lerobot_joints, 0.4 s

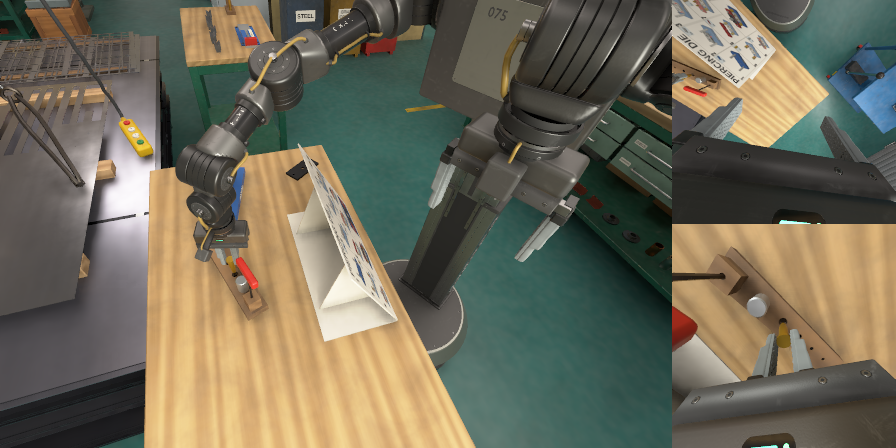R joints 74 17 -106 36 -65 7 -114, 641 -311 940, 0 0 -100, 73 -69 1, 19. L joints 122 17 -102 97 -84 30 168, 511 132 1335, -1 0 -100, 0 100 0, 110. Torso joints 941. Base. Camera 844 169 1635, -52 -40 -76, -67 74 6
{"right_j1.pos": 74.0, "right_j2.pos": 17.0, "right_j3.pos": -105.6, "right_j4.pos": 35.7, "right_j5.pos": -65.4, "right_j6.pos": 6.6, "right_j7.pos": -114.4, "right_grip.pos": 17, "left_j1.pos": 121.9, "left_j2.pos": 17.1, "left_j3.pos": -102.3, "left_j4.pos": 97.1, "left_j5.pos": -84.0, "left_j6.pos": 30.1, "left_j7.pos": 168.4, "left_grip.pos": 100, "t1.pos": 941.5, "forward.pos": 0.0, "left.pos": 0.0, "turn_left.pos": 0.0}

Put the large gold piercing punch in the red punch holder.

{"right_j1.pos": 75.5, "right_j2.pos": 18.5, "right_j3.pos": -104.6, "right_j4.pos": 39.0, "right_j5.pos": -67.0, "right_j6.pos": 5.6, "right_j7.pos": -113.2, "right_grip.pos": 12, "left_j1.pos": 121.9, "left_j2.pos": 17.1, "left_j3.pos": -102.3, "left_j4.pos": 97.0, "left_j5.pos": -84.0, "left_j6.pos": 30.1, "left_j7.pos": 168.4, "left_grip.pos": 100, "t1.pos": 941.5, "forward.pos": 0.0, "left.pos": 0.0, "turn_left.pos": 0.0}
